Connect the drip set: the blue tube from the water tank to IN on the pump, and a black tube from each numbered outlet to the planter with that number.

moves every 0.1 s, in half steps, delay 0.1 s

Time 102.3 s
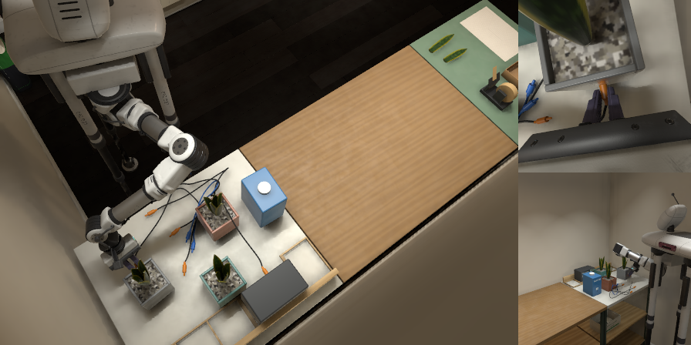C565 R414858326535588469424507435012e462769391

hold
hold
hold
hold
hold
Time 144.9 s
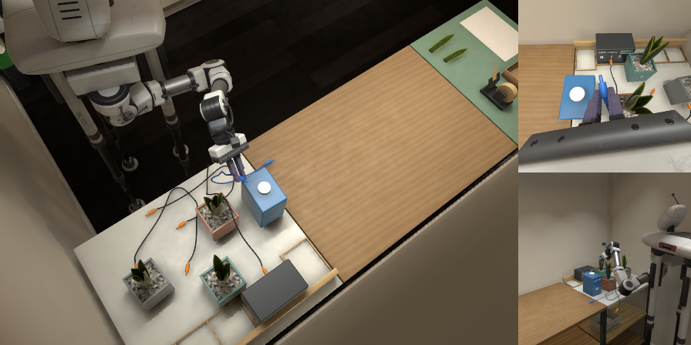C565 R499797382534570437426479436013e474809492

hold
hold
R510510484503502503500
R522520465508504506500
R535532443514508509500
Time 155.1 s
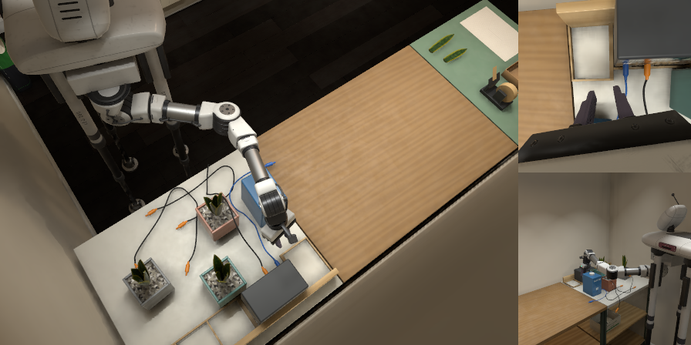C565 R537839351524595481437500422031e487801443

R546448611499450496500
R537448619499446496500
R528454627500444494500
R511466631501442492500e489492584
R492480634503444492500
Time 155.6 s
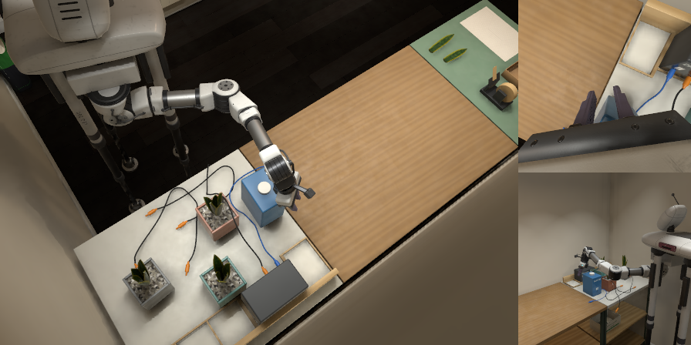C565 R546827381536593494480501402032e486795463

R470498630503446492500
R452508624506448492500e471488594
R437518613506452492500e464464595
R429522601508458493500e460444585
R426524588506462495500e460438570
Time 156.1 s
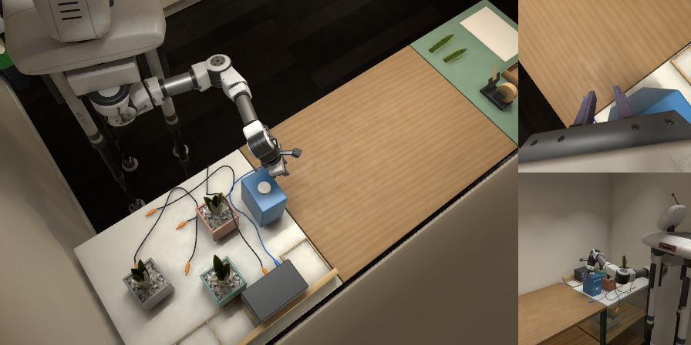C565 R532830413541590516526505404032e478790486

R428524576506466495500e461440555
R442518558506474498500e468442539
R456514541504482499500e479464521
R476508521501490502500e488482513
Re497498503
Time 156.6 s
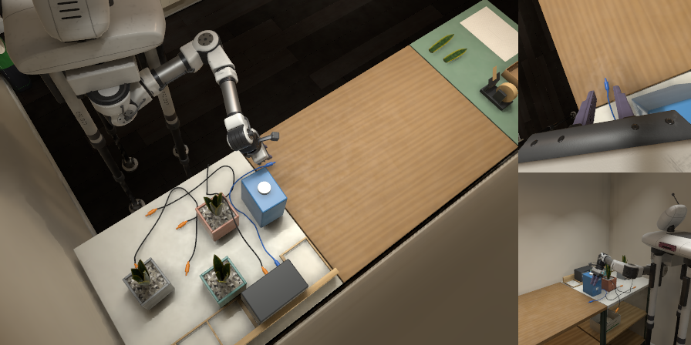C565 R521833424540588525543506410032e470779496

hold
hold
R493516501497502497500
R487536501496502493500
R481556503495504491500
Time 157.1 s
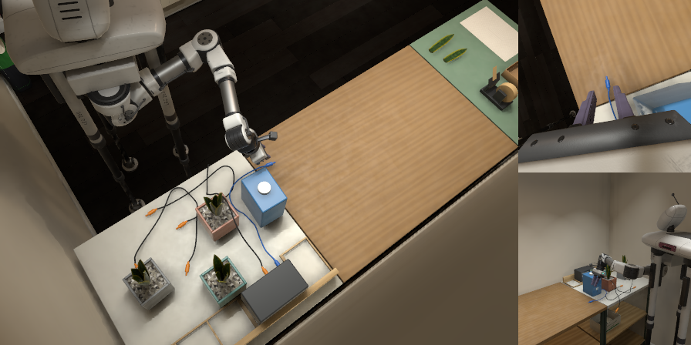C565 R520836425542587524542504410032e470781498

R483568502494504490500
R490574506494504490500
R500570506494504490500
R507556508
R509540508
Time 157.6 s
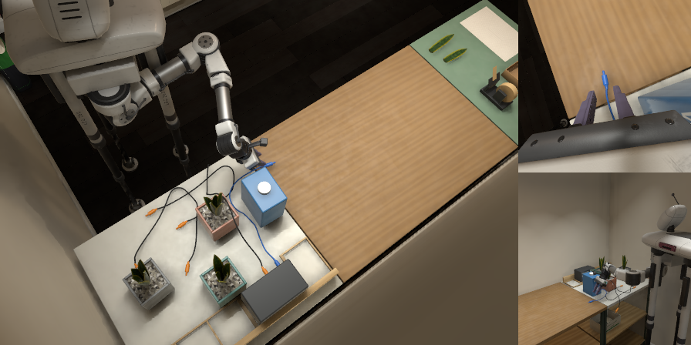C565 R518854426550585519540497408032e468790502

R507520505
hold
R502500499
hold
hold
R511516504
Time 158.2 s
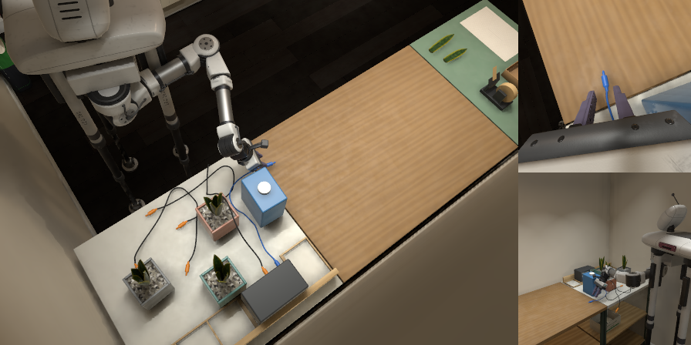C565 R519855426550585519540497408032e468792502

R521530506499500498500
R526540509
R525540507
R522536507
R518528505
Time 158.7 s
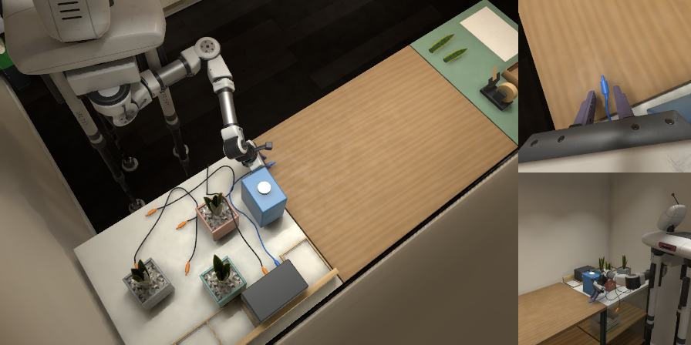C565 R525864428550585518540496408032e468796502

R510516502
R504506502
hold
R498500501500500500468
hold
R500500500
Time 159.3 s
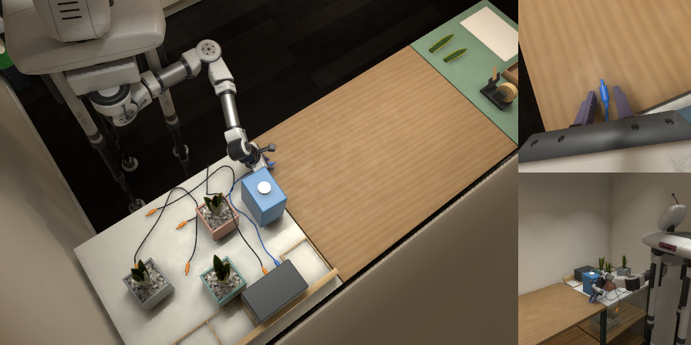C565 R526866429550585518540496408032e468798502

hold
hold
hold
hold
hold
R500482500
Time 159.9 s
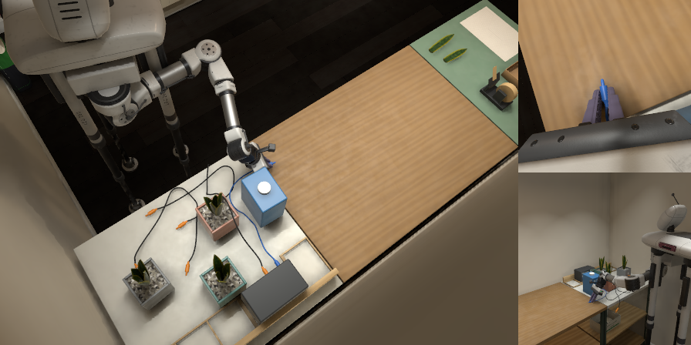C565 R526866429550585518540496408013e468798502

R500464500
R500454500
R500462500
R500476500
hold
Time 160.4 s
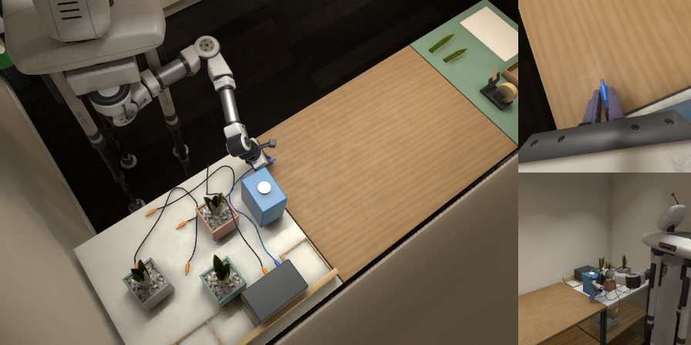C565 R526858429550585518540496408013e468793503

hold
hold
R500500497
R502500496 B498500500
R503500492 B496500500
R504500489 B494500500
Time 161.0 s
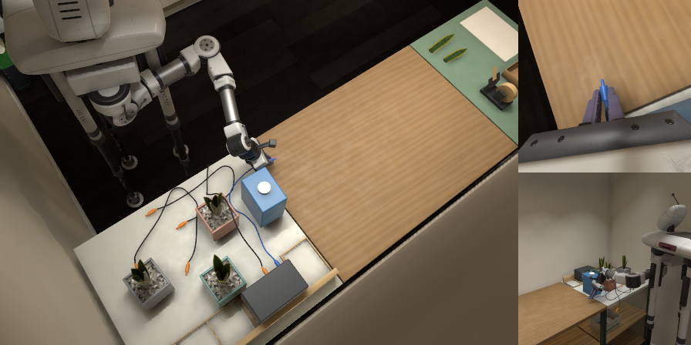C565 R526858428550585518540496408013e468793502

R505498485 B492500500
R507500481 B490500500
R507500478 B488500500
R507500475 B486500500
R509500471 B485500500
